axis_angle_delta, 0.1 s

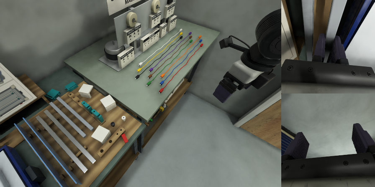R 309 -400 304, 0 0 -100, 0 -100 0, 94. L 556 618 95, 0 0 -100, -92 -38 0, 15. Base. Head -29 53. Camera 224 -36 617, 52 -29 -80, -49 -87 0

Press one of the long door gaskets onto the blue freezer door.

right position: 0.0 0.0 0.0
left position: -1.8 -0.7 2.9; rotation: 0.12 -0.98 0.14 0.1; gripper: 0.0
base: 0.0 0.0 0.0
